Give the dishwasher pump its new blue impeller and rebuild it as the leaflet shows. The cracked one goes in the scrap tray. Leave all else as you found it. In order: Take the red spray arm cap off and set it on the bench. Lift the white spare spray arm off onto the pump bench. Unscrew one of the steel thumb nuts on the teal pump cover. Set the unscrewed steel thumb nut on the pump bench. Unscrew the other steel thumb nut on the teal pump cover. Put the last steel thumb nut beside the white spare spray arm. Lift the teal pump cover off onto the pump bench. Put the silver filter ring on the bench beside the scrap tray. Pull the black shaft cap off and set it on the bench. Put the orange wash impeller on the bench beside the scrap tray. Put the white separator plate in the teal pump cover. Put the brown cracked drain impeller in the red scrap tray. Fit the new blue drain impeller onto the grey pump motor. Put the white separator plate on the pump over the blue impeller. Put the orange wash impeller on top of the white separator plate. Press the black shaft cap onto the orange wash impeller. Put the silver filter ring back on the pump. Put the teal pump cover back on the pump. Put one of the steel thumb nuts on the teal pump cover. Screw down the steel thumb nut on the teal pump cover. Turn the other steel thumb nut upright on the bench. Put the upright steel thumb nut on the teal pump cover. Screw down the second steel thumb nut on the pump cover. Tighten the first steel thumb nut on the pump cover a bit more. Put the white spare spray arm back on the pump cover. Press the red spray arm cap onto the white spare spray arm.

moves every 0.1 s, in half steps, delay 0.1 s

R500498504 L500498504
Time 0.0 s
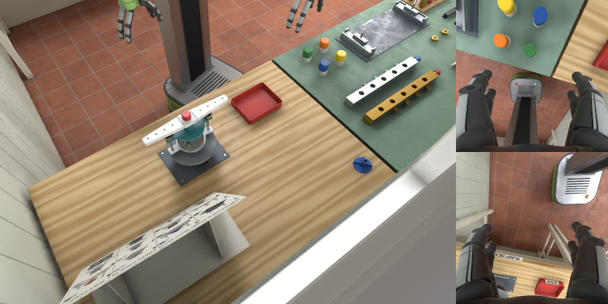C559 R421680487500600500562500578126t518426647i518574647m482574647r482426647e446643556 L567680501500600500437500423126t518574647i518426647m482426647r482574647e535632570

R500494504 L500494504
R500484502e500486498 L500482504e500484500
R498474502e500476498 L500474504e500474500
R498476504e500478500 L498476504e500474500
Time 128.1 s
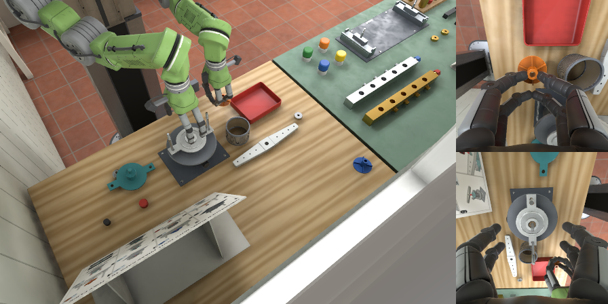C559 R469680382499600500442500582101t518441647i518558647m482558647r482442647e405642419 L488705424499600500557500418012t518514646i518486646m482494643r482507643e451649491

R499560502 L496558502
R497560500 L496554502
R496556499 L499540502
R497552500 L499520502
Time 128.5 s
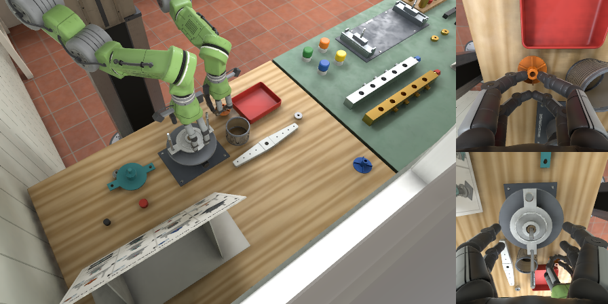C559 R470692382500600500442500582101t518441647i518558647m482558647r482442647e404647420 L488716424499600500557500418012t518514646i518486646m482494643r482507643e451652491

R496538502
Lt500490496m500506498r500494498
hold
R499498502 Lt500493498i500508498m500502500r500499500
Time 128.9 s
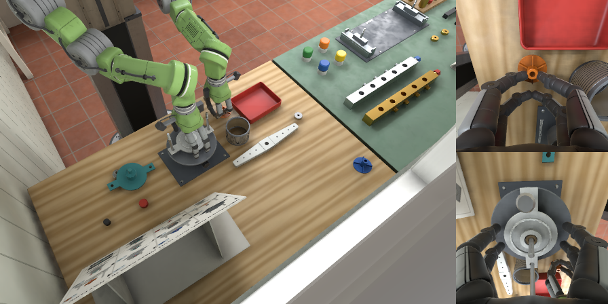C559 R469700382500600500442500582101t518441647i518558647m482558647r482442647e403650421 L488719424500600499557500418011t518513646i518487645m482494643r482507643e451653492

Lt500496499i500505499m500498501r500503501
R500498500t500509500i500495500m500495500r500506500 Lt500498499i500503499m500499500r500501500
Rt500514500i500489500m500489500r500511500 L499500502t500500499i500501499m500501499r500499499
R500498497t500513500i500488500m500488500r500512500 Lt500501499i500500499m500500499r500499499
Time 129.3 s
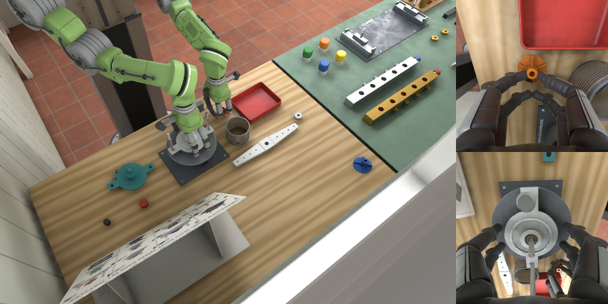C559 R470700382500600500442500582088t518449647i518553647m482554647r482447647e403650421 L488718424500600499557500418013t518514646i518485646m482493643r482508643e451653492

R498498499t500506500i500488500m500488500r500512500 Lt500501500i500499500m500499500r500501500
Rt500493500i500498500m500498500r500502500 Lt500502500i500498500m500498500r500502500
Rt500499500i500492500m500493500r500507500 L499498502t500503500i500497500m500497500r500503500
Rt500505500i500485499m500486499r500514499 L499496502t500510501i500490501m500487502r500512502
Rt500509500i500483499m500484499r500517499 L499492502t500508501i500490501m500486503r500513503
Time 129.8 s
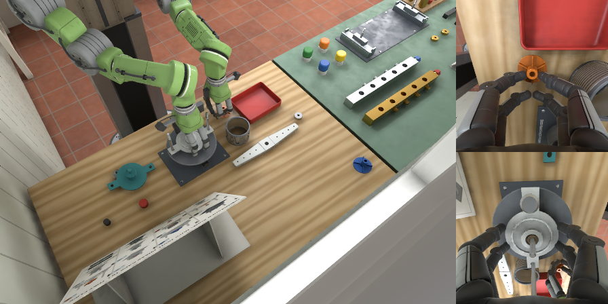C559 R470700382500600500442500582081t518450647i518547647m482547647r482452647e403650420 L488718424500600500557500418019t518518646i518483646m482491643r482510643e451653492

L498480499i500494501m500488503r500512503
Rr500517499 L498462499i500498500m500493501
R500482500 L497442498m500496501r500504501
R500454500 L496426495
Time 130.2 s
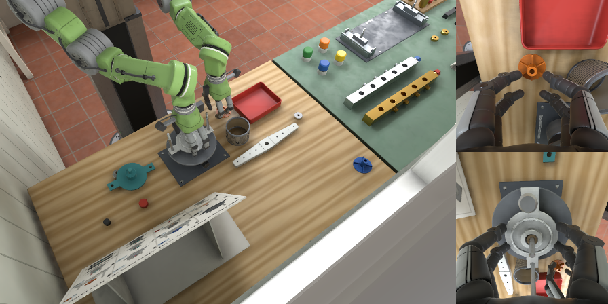C559 R469699382500600500442500582078t519452647i518546647m482546646r482453646e403649420 L488713424500600499557500418033t518524647i518475647m482477646r482523646e451651492

R498430499 L495418489
R497420500 L495416482500500503500m500499500
R498418499 L494416477499500504500
R500418500 L494418474
